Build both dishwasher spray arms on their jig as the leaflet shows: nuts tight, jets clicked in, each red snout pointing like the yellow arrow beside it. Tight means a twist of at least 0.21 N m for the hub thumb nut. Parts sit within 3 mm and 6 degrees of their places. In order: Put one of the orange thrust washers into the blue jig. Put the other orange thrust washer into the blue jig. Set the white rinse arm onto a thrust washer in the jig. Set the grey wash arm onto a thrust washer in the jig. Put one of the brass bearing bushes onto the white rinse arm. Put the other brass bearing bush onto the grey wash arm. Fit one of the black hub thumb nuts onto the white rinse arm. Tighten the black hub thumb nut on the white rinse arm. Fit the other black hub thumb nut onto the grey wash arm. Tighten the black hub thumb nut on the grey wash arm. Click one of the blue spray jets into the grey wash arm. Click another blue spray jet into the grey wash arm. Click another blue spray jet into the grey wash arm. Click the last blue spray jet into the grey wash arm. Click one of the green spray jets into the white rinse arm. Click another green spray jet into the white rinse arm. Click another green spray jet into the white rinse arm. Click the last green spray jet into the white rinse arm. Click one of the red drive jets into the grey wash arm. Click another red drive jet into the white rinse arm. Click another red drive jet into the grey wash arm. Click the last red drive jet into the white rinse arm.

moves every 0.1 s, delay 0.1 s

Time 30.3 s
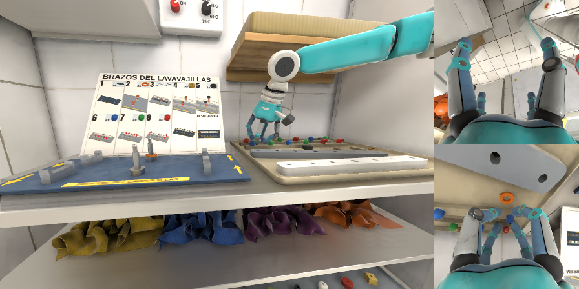C512 R539520369489593536413473542024t500481623i520500623m500518624r480500623e612461322 L403498225500600501583500557126t500573623i573500623m500427623r427500623e380455157 E466512

Rt500505500i494500500m500494500r505500500
Rt500505500i494500500m500494500r505500500
Rt500505500i494500500m500493500r505500500
Rt500505500i494500500m500493499r506500500
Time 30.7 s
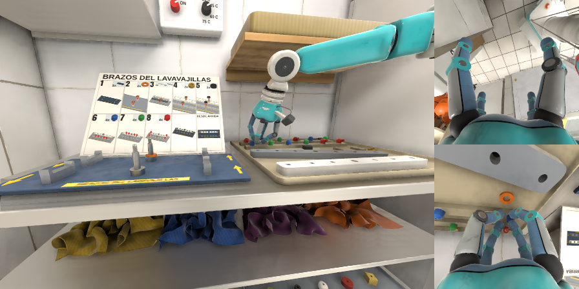C512 R539520369489593536413473542011t500487623i514500624m500512624r486500623e612461322 L403498225500600501583500557126t500573623i573500623m500427623r427500623e380455157 E466512

Rt500505500i494500500m500493499r506500500
Rt500505500i494500499m500494499r506500499
Rt500505500i493500499r506500499
Rt500505500r507500499
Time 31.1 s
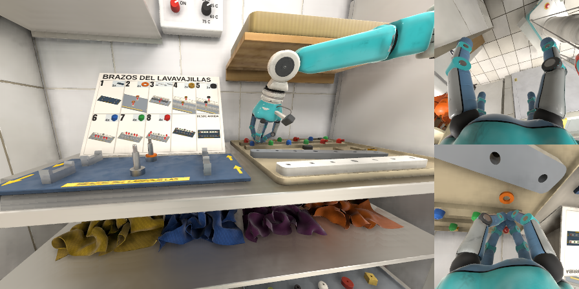C512 R539520369489593536413473542001t500492623i509500624m500506624r490500624e612461322 L403498225500600501583500557126t500573623i573500623m500427623r427500623e380455157 E466512

R501499498497502500500t500503498i494500497m500494497r505500497
R501501497494505500500t500509494i485500491m500486492r514500492
R501503496491508500500t500515490i477500485m500478485r522500485
R501504495489510500500t500519488i472500480m500473480r527500481
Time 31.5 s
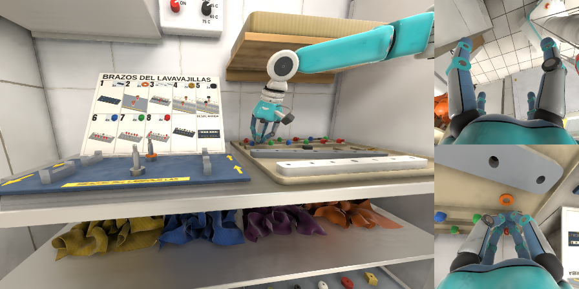C512 R539521368491594532415475546000t500494623i508500624m500505624r492500624e611461323 L403498225500600501583500557126t500573623i573500623m500427623r427500623e380455157 E466512

R501505495489509499500
R501507496491506498500
R501509498493503498500
R500509500495501499500
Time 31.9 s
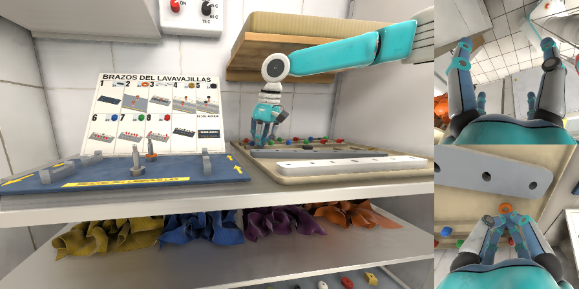C512 R540525366496598517422486560000t500495623i507500624m500505624r493500623e607464326 L403498225500600501583500557126t500573623i573500623m500427623r427500623e380455157 E466512

R504506501497500499500
R510503501
R515503501
R519502501
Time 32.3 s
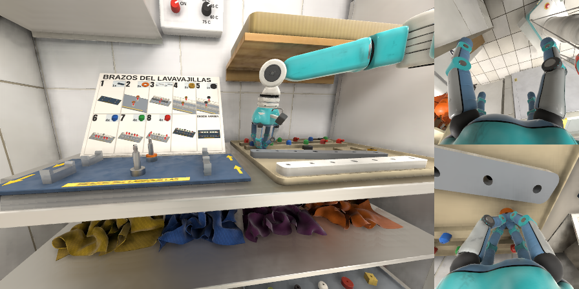C512 R542527366497599514422489561000t500496623i507500624m500505624r493500623e608464325 L403498225500600501582500557126t500573623i573500623m500427623r427500623e380455157 E466512

R521502502
R521502502
R520502502
R520502502
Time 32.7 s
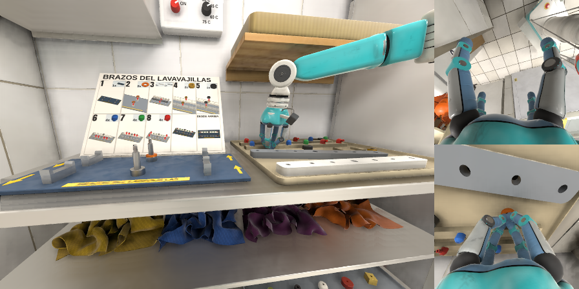C512 R549526367497599514422489561000t500496623i507500624m500505624r493500623e612463322 L403498225500600501582500557126t500573623i573500623m500427623r427500623e380455157 E466512

R521502502
R521502502
R520502501
R518502501
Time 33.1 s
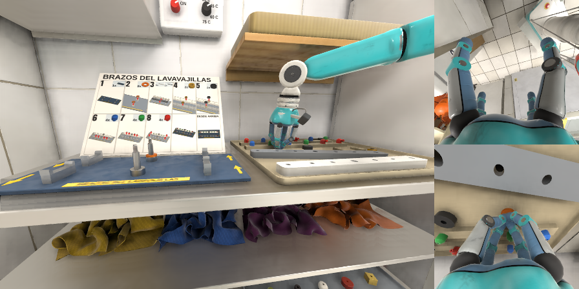C512 R557526368497599514422489561000t500496623i507500624m500505624r493500623e616461318 L403498225500600501583500557126t500573623i573500623m500427623r427500623e380455157 E466512

R514499501
R508493500
R503488498499500499500
R500484496498500499500
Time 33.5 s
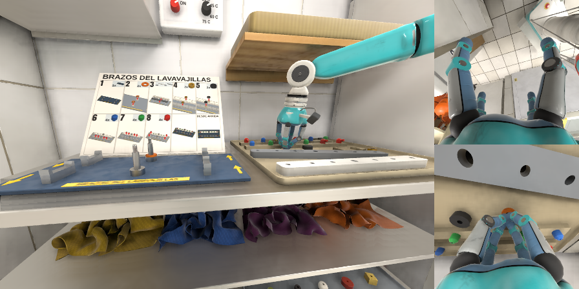C512 R562525368497599513422490561000t500495623i507500624m500505624r493500623e619459315 L403498225500600501583500556126t500573623i573500623m500427623r427500623e380454157 E466512

R500486496498500499500t500514490i477500483m500478483r522500484
R501492498499500499500t500500496i493500493m500494493r507500493
Rt500485500i512500499m500514499r488500499
Rt500482500i518500499m500520500r482500500
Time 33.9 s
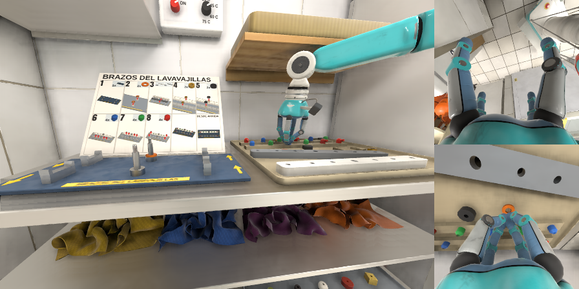C512 R562521367499599511422492562000t500494622i507500624m500505623r493500623e619459315 L403498225500600501583500557126t500573623i573500623m500427623r427500623e380455157 E466512

Rt500483502i517500501
Ri511500501m500512501
hold
hold
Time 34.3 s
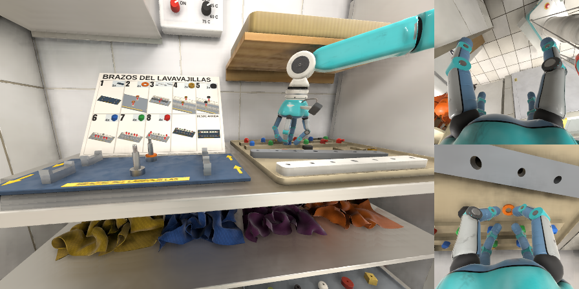C512 R562521367499599511422492562035t500475623i524500623m500524623r476500623e619459315 L403498225500600501583500557126t500573623i573500623m500427623r427500623e380455157 E466512

hold
hold
R499503499497500500500
R497508498494500499500
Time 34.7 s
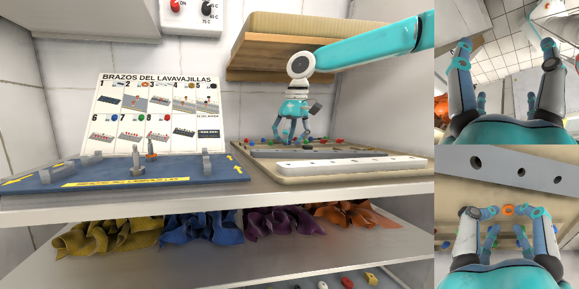C512 R562521367499599510422493562037t500475623i525500623m500525623r475500623e618459316 L403498225500600501582500557126t500573623i573500623m500427623r427500623e380454157 E466512

R497511499494500499500
R499512499495500499500
R500510499496500500500
R500508499e497500503
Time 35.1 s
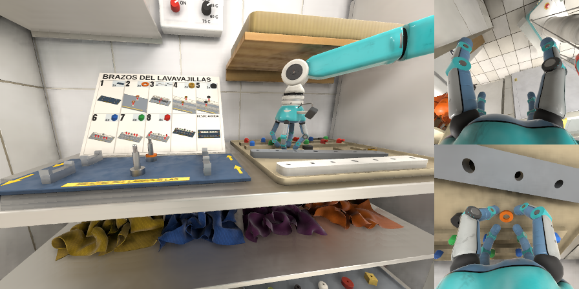C512 R561527366500600502422499562037t500475623i525500623m500525623r475500623e616462319 L403498225500600501583500557126t500573623i573500623m500427623r427500623e380455157 E466512

R500505500499500500500
R500504500
hold
hold
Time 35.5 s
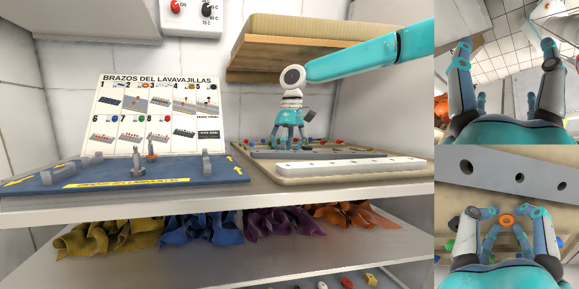C512 R561528367500600500422500562037t500475623i525500623m500525623r475500623e615462320 L403499225500600501582500557126t500573623i573500623m500427623r427500623e380455157 E466512

R500503500
R500502500t500503500i497500500m500496500r503500500
Rt500508500i492500500m500492500r508500500
Rt500504499i495500498m500495498r505500498
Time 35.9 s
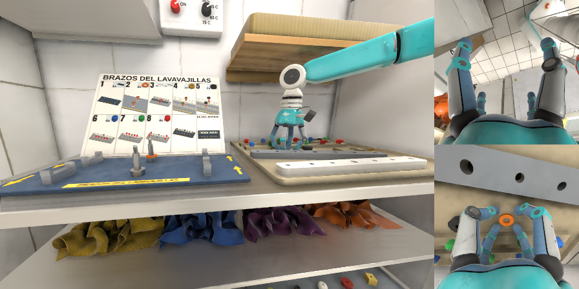C512 R561528367500600500422500562036t500475623i525500623m500525623r475500623e615462320 L403499225500600501583500557126t500573623i573500623m500427623r427500623e380455157 E466512

Rt500507497i489500496m500490496r510500496
Rt500506497i490500496m500490496r510500496
Rt500504499i494500498m500494498r506500498
Rr504500499
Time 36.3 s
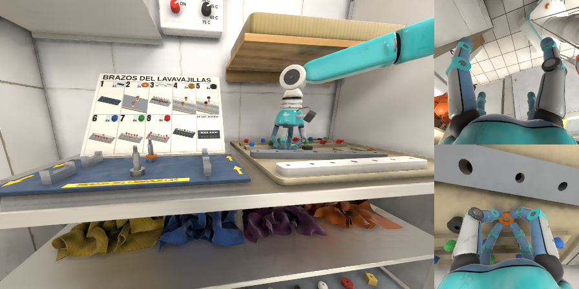C512 R561528367500600500422500562019t500483621i516500620m500515620r484500621e615462319 L403498225500600501583500556126t500573623i573500623m500427623r427500623e380455157 E466512

R501500499i497500499m500498500
hold
Rm500498500
hold
